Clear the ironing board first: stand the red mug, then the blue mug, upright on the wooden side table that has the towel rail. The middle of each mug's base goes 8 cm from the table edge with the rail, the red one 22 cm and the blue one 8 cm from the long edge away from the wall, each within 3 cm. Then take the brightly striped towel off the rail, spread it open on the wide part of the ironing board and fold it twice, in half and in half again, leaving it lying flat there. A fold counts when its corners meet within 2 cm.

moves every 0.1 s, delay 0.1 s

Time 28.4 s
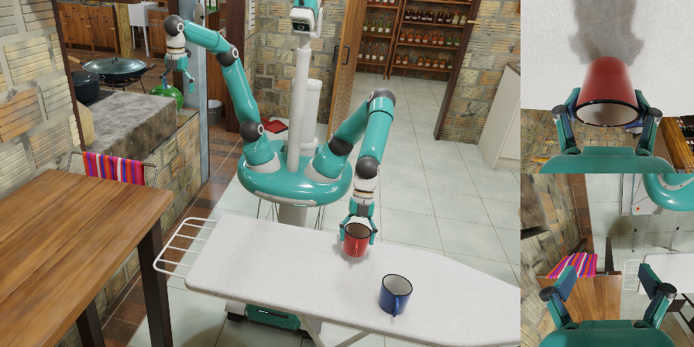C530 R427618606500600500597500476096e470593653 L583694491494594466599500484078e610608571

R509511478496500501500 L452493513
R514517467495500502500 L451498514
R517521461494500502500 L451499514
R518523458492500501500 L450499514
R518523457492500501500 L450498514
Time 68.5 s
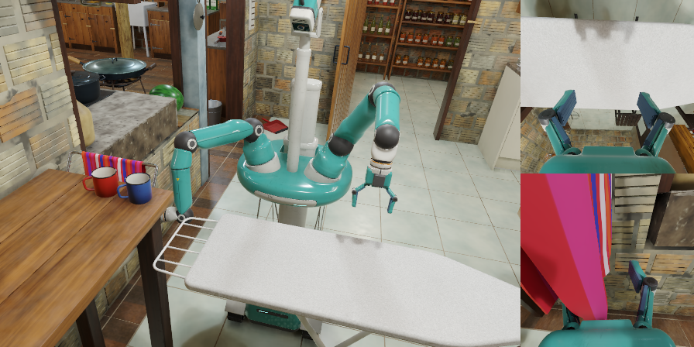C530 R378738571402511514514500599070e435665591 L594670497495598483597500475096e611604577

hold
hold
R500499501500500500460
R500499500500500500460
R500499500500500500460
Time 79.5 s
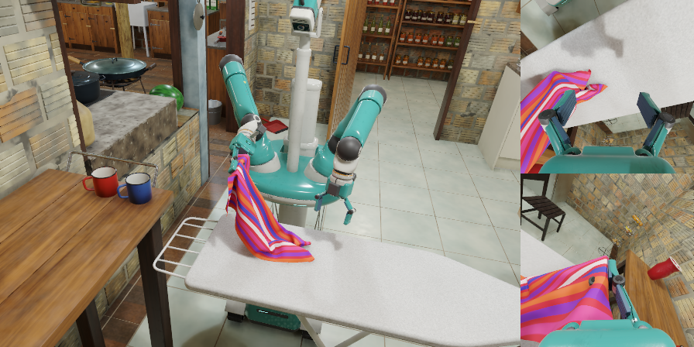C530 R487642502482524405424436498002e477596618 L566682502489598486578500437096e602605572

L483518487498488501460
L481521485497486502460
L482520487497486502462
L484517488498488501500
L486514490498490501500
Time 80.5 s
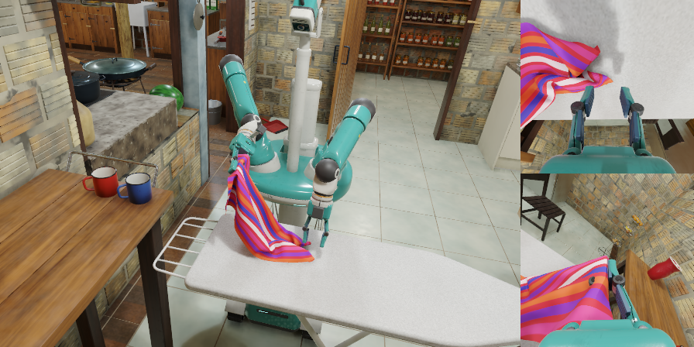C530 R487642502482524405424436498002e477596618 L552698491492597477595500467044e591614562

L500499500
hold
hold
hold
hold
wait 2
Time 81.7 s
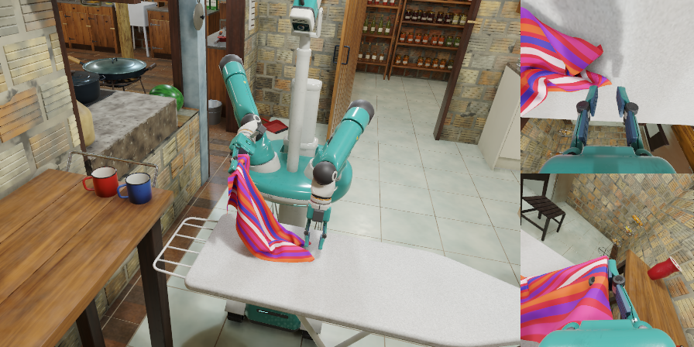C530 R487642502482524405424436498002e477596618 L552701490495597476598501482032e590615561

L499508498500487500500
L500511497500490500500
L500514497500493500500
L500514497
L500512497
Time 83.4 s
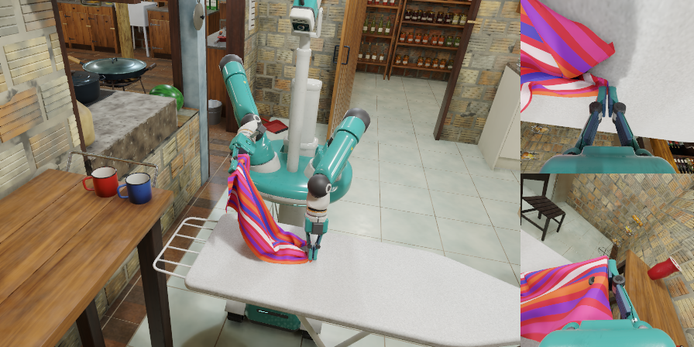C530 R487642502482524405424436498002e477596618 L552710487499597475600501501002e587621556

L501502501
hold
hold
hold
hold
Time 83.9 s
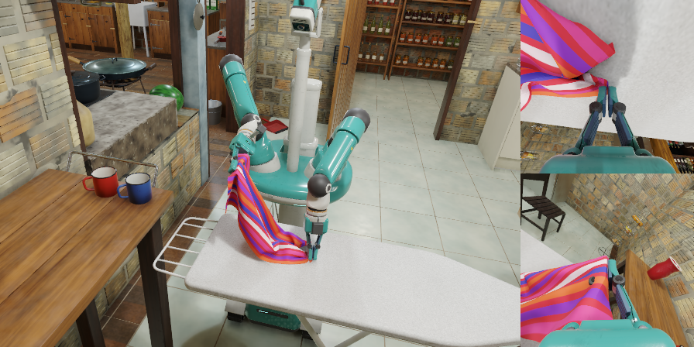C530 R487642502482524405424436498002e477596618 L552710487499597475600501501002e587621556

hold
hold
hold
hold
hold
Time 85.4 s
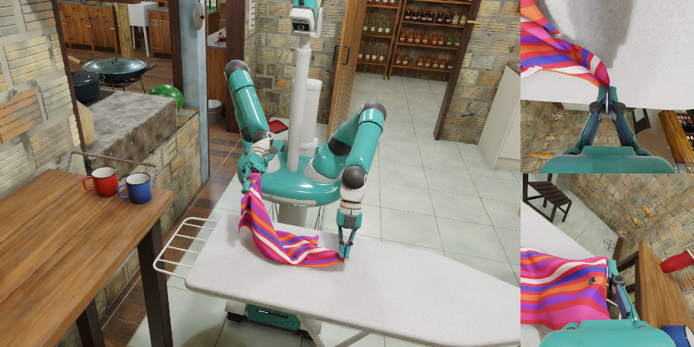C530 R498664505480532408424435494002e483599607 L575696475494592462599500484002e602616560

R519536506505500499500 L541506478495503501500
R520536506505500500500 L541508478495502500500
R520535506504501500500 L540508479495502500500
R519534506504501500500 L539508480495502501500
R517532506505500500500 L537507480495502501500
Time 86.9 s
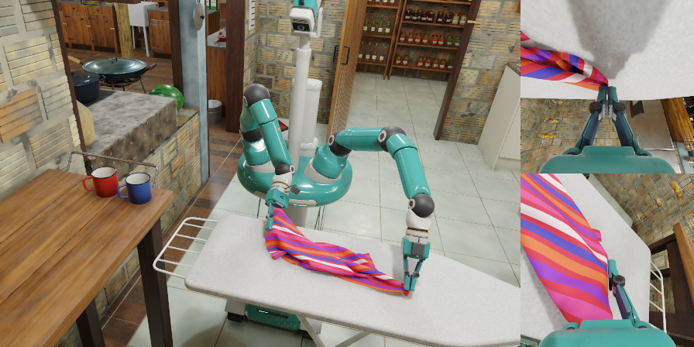C530 R518702511479547414423438485002e501613586 L618705452488584447597499476002e619634552

hold
R499498509502499500500 L497499502
R499499519503498499500 L494499504
R499499525504497499500 L491498505
R499498527505496499500 L490497505
R500498526505497499500 L491498505
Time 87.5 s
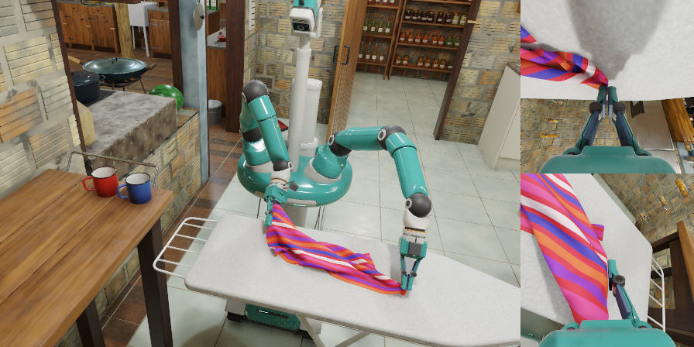C530 R517702518481550416423439481002e500610589 L615705453488584447597499476002e619633552

R499499523504497499500 L492499505
R499499520504497499500 L493499504
R499499516503498499500 L494498503
R500499510502499500500 L497498502
L499499501
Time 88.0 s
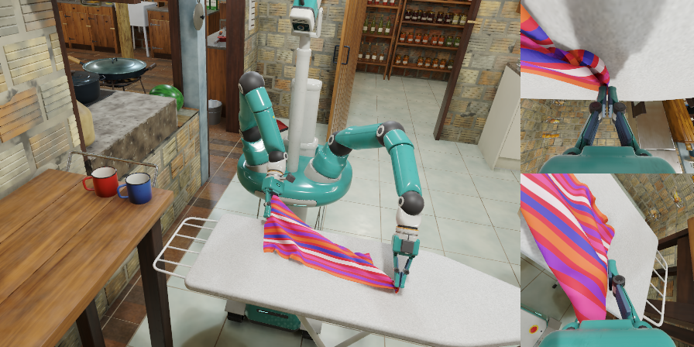C530 R516702529487557419423442472002e496605596 L611705455488584447597499476002e617630554

hold
hold
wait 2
R500499501500500500540
R500499501500500500540
R500499501500500500540
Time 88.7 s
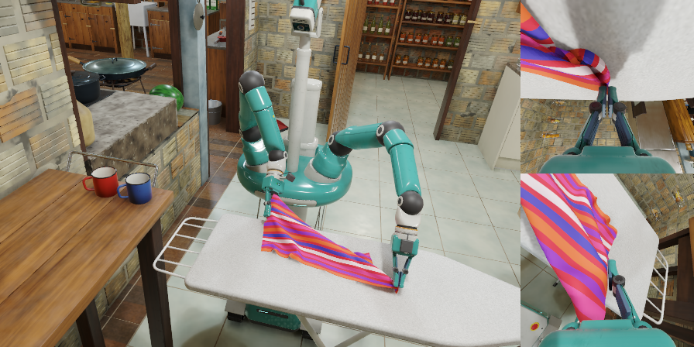C530 R517702530487557419424442471002e496605596 L611705455488584447597499476002e617630554

R501498501500500500540
R500498500500500500536
R500499500
hold
hold
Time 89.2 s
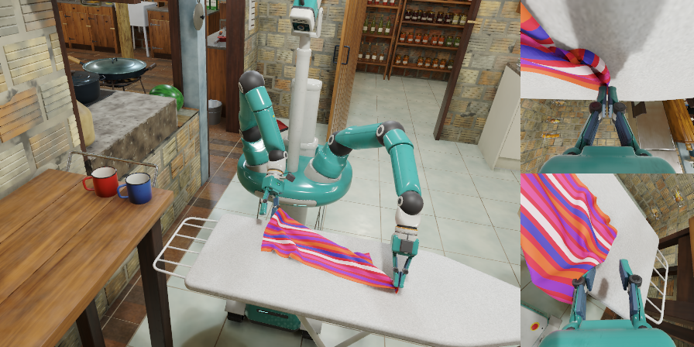C530 R517702530487557419424442471045e496605596 L611705455488584447597499476002e617630554

hold
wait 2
R487495502
R473489502500502497500
R467480500498510487500
R470472497497519476500
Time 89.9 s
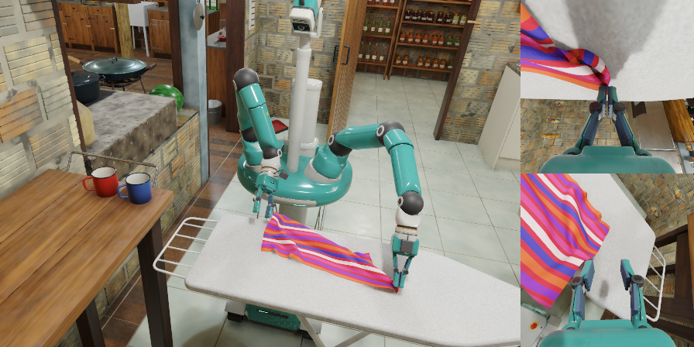C530 R509699530487558420420446474045e491603599 L611705455487584447597499476002e617630553

R478467494496525468500
R485467492496529464500
R490473490496531464500
R495479489496532464500
R500487489497533464500
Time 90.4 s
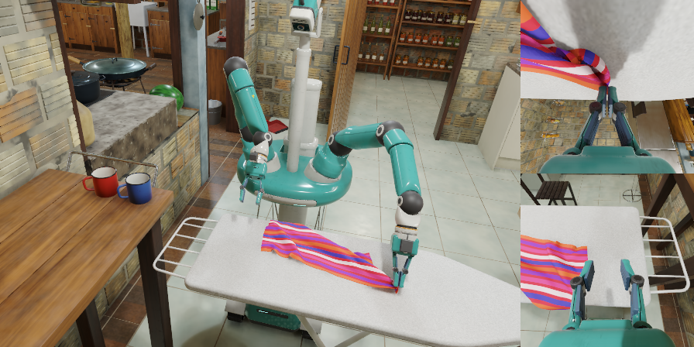C530 R499684526484562423403505525045e481597613 L611705455488584447597499476002e617630554

R503493489498534465500
R505498489498534466500
R507501489498534466500
R508501489499534466500
R508501489499534466500
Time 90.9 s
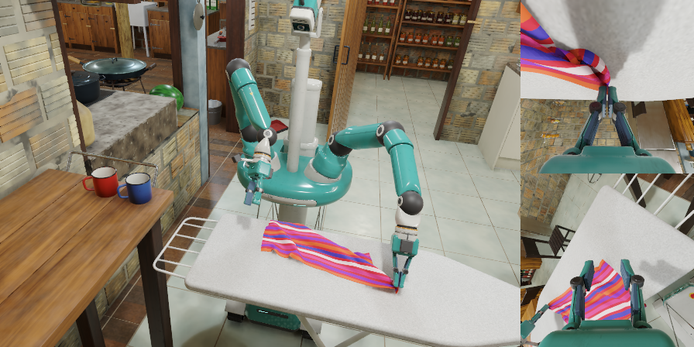C530 R502682519482572433460557572045e484598610 L611705455488584447597499476002e617630554

R507503488499536467500
R507506487500538469500
R508509486501539472500
R508511486503540474500
R508512486504541475500
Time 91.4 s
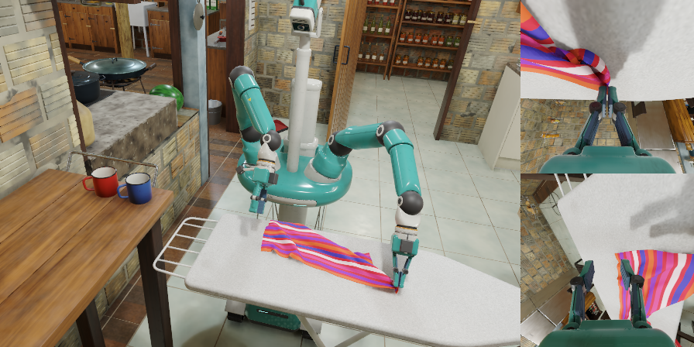C530 R506686512484583447550554568045e487602601 L611705455488584447597499476002e617630554

R508513485505541477500
R507513486505539478500
R507512487505536480500
R506510489504531483500
R506509491503526485500
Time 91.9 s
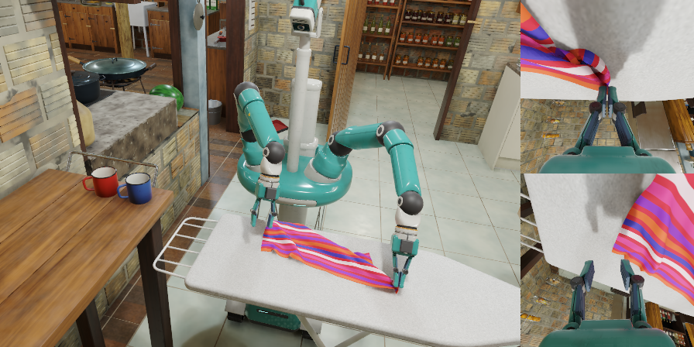C530 R510693504489594467598516514045e493612587 L611705455488584447597499476002e617630554

R505507493502521488500
R503504494502516491500
R502501497501509495500
hold
hold
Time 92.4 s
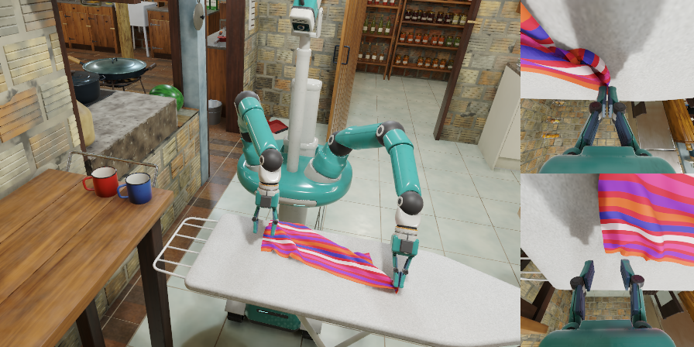C530 R512697501496596473599500483045e494619582 L611705455488584447597499476002e617630554

hold
hold
R501510497500499500490
R501521494500498500500
R500524494
R500521494
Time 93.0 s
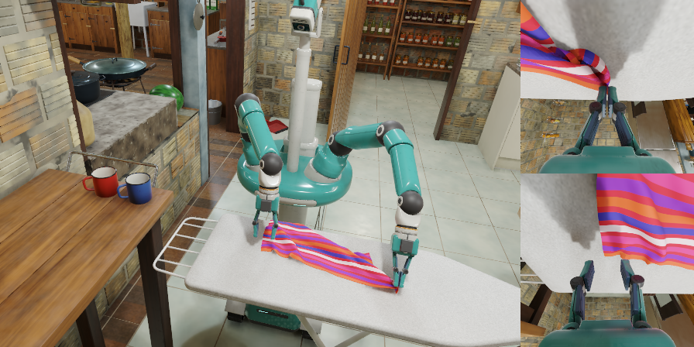C530 R513701499496596473599500485044e494621579 L611705455488584447597499476002e617630554

R500517496
R500512497
R500506499
R500501500
hold
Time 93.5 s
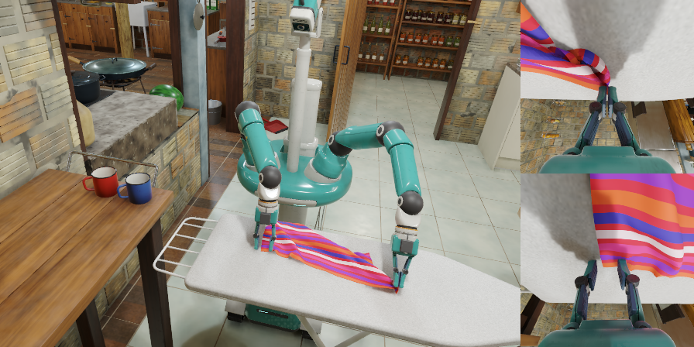C530 R513710497496596473599500485035e494626576 L611705455488584447597499476002e617630554

hold
R500500501500500500466
hold
hold
hold
hold
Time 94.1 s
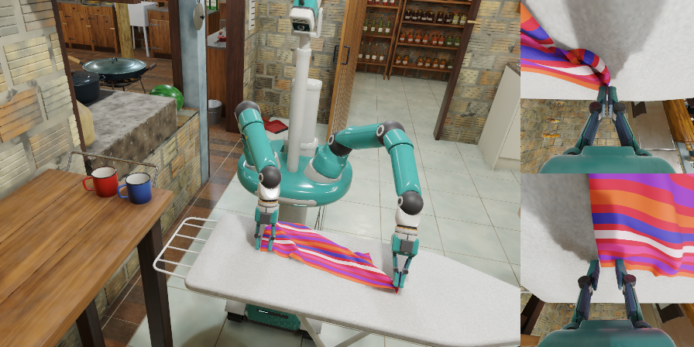C530 R513710497497596473599499485021e494626576 L611705455488584447597499476002e617630554

hold
R499501500
R499502500
hold
hold
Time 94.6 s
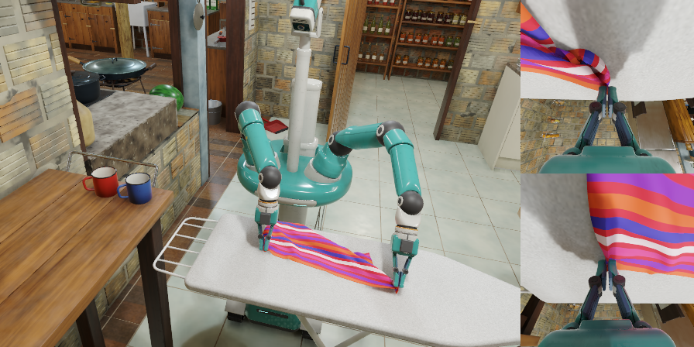C530 R513710497497596473599499485002e494626576 L611705455488584447597499476002e617630554

R499503500
hold
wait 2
R499488499499500501500 L503487506501500500500
R500472498497501501500 L506474513502500499500
R501456499496502501500 L508462519503500499500
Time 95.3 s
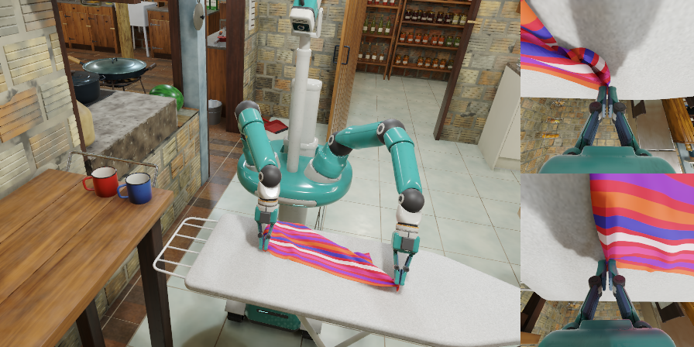C530 R512707496496596472599500485002e494626576 L611702457488585448597499476002e618629555

R501447502496503501500 L510456524504500499500
R502445505496503501500 L512454527504500499500
R504447510496503501500 L512455529504501499500
R506450517497502501500 L512455531504501499500
R508453524497502501500 L513456534503500500500
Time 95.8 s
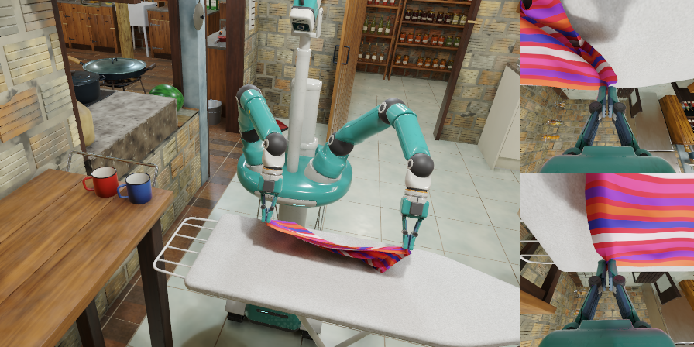C530 R514680499493593465598500480002e495614585 L617678471489588453597499476002e620614567

R509456530 L513458536502500500500
R510458534499501501500 L513459537502500499500
R510460537499501501500 L513460537503500499500
R510461538498502500500 L513460537
R511462538 L513461538502500500500
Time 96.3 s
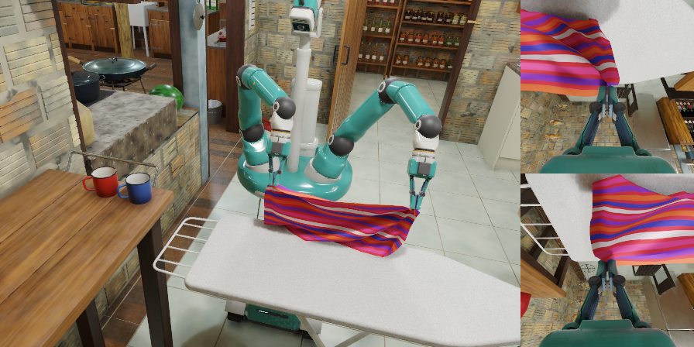C530 R519657517491592461598501478002e494600603 L624656490490590457597499476002e622602585

R510467537499501500500 L512465536502500500500
R507490525499501501500 L509490525
R503517510 L505517510
R498537490500501500500 L500536490
R494543476499500500500 L495543476
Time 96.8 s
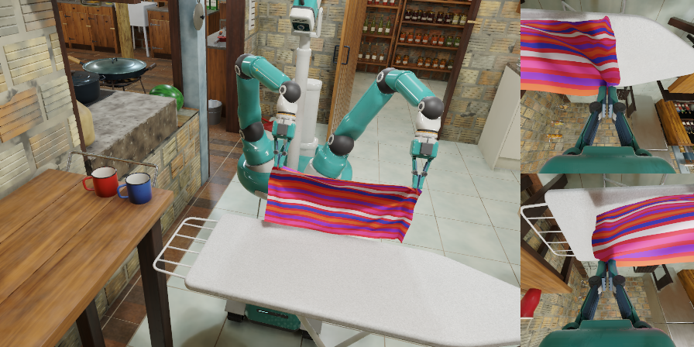C530 R522652529489590459597501476002e492594615 L628652503490590458597499476002e623597598

R492543469498500500500 L492544469498500500500
R491541466497500501500 L491541466496500500500
R490540466496500501500 L491539466496500501500
R490540465496500501500 L491539465497500501500
R490539464497500501500 L491539464497500500500
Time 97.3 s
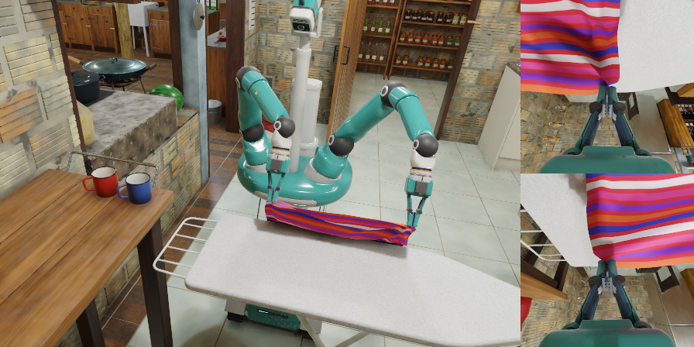C530 R517676512488589455597501476002e494602601 L624676485489589456597500476002e624604583

R490538463496500501500 L491538463496500500500
R490537462495500501500 L491536462495500501500
R490535461494500501500 L491534462494500502500
R490531461494500501500 L491531462493500502500
R490527463493500502500 L491527464493500501500
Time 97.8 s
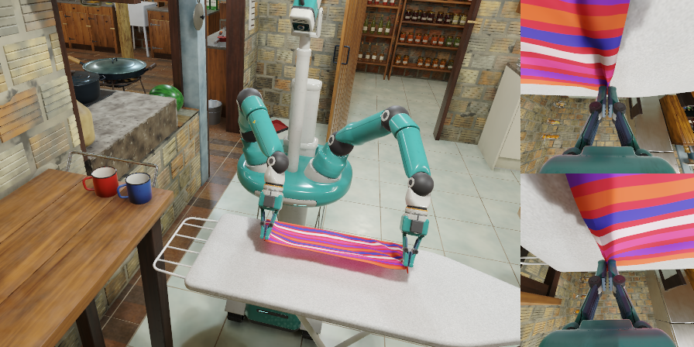C530 R512698491487585449597501476002e495617583 L619697464487585449597500476002e622620563

R491522468493500502500 L492522468494500501500
R492518473494500501500 L493517472494500501500
R493513478495500501500 L495513478495500501500
R495509483496500501500 L496509484496500501500
R497504491 L498504492
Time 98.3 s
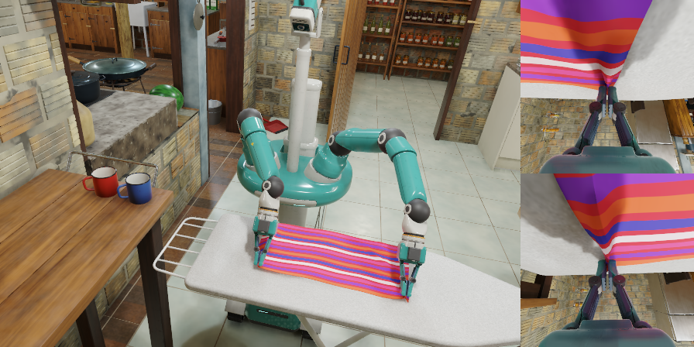C530 R508709476485580441597500476002e497632573 L615708449486580442597500476002e619636551

L500500498
R500500500
hold
hold
R500499500
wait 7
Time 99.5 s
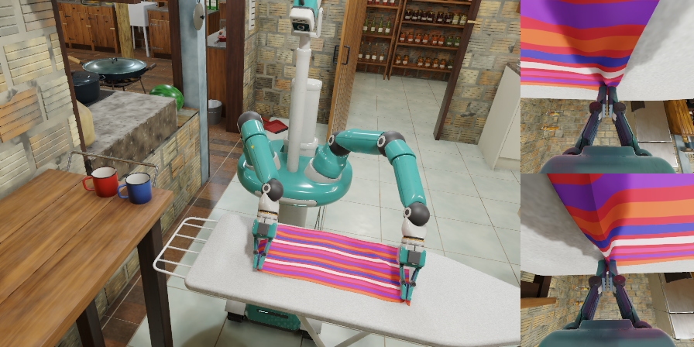C530 R508709474485579440597500476002e497634571 L615709448486579441597500476002e619638550

R500499500500500500540 L500499500500500500540
R500499500500500500540 L500499500500500500540
R500499500500500500540 L500499500499500500540
R500498501500500500536 L500498500499500500540
R501499501
hold
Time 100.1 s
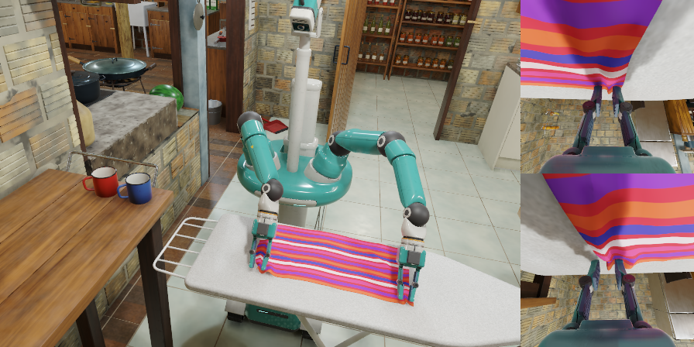C530 R508709474485579441597500476032e497634571 L614709447486579440597499476024e619638550

L500499501
hold
hold
hold
hold
R500486502 L501486502501500500500
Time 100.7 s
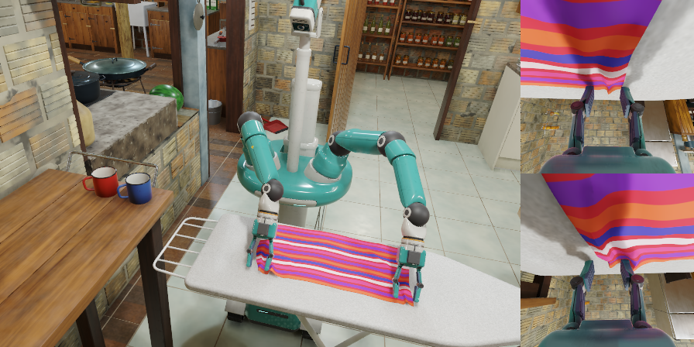C530 R508710474485579441597500476044e497634571 L614709447486579440597499476044e619638550

R501475507502500500500 L502474507502500499500
R503475524507500498500 L507474522507500498500
R506483540512500496500 L513482538512500497500
R508489548515500496500 L516489546515500496500
R509494552517500496500 L517494549517500495500
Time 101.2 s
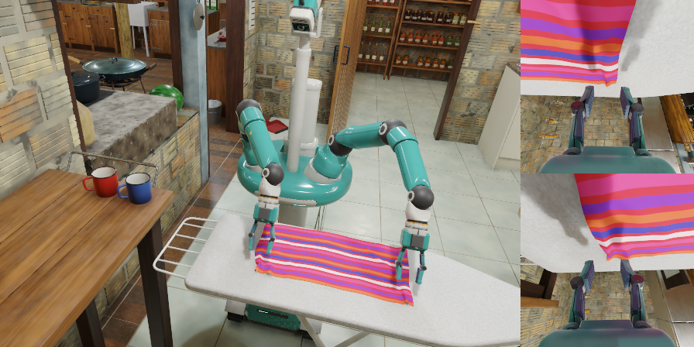C530 R510700486488586451597500476044e495625577 L618700459489586451597499476044e620629555

R509496553517500496500 L518496550517500495500
R509496553517500495500 L518496550517500496500
R508496552517500495500 L517496549517500496500
R508496550516500496500 L516496546517500496500
R507496545515500497500 L514496542515500496500
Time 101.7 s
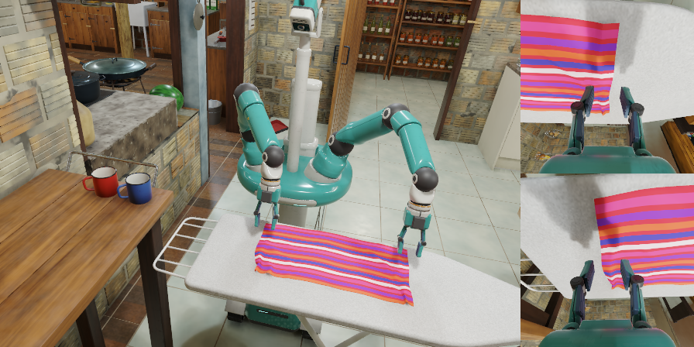C530 R514698514495598479597500476044e493613587 L627698485496598479597499476044e623618565

R506497539514500497500 L513496537513500496500
R505497533511500497500 L511497531511500497500
R504497526509500497500 L508498525509500498500
R503498515 L505498515506500499500
hold
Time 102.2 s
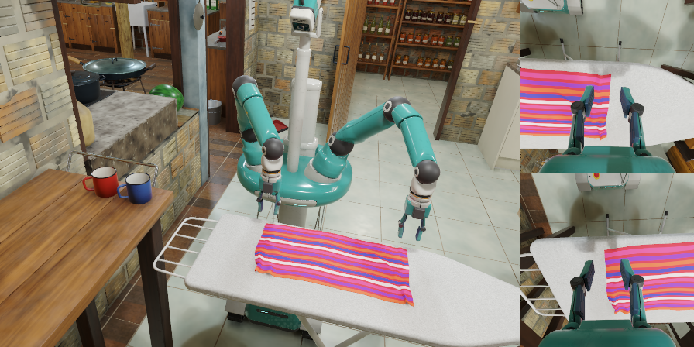C530 R516697532500600499597500476044e491608592 L632696502501600499597499476044e625614570

R500499501501500500500
hold
hold
L500510499500500500488
L500521497
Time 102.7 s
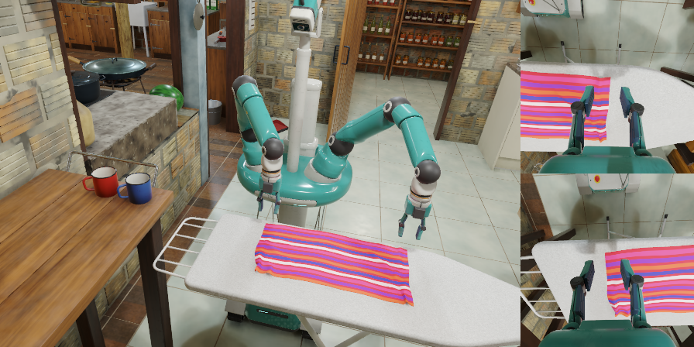C530 R516697533500600500597500476044e491608592 L633697503501600500597499476044e625614570

L500525497
L500522498
L501517500
L501512501
L500506501
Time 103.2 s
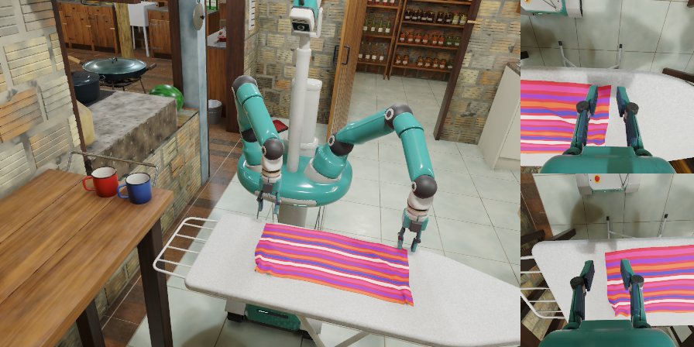C530 R516697532500600500597500476044e491608592 L633709501501600501597499476032e626619566

hold
hold
hold
L500499500499500500468
hold
L500498501500500500500
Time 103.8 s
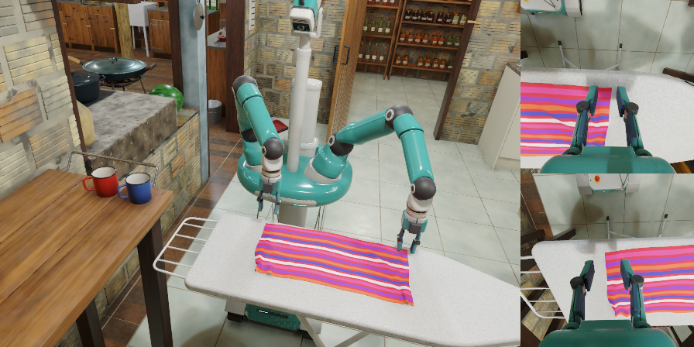C530 R516697532500600500597500476044e491608592 L633710501501600500597499476032e626619565

hold
hold
hold
hold
L501500500
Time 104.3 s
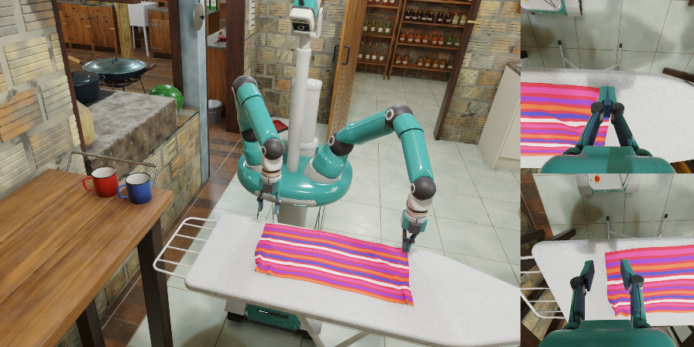C530 R516697532500600500597500476044e491608592 L633710502501600500597499476000e626619566

L501501500
hold
L500499501
hold
hold
L499496500500500500532
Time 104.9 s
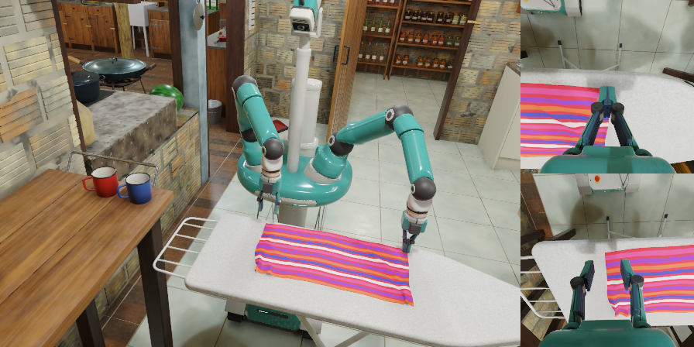C530 R516697532500600500597500476044e491608592 L633711501501600500597499476000e626620565

L499493500500501501500
hold
hold
hold
hold
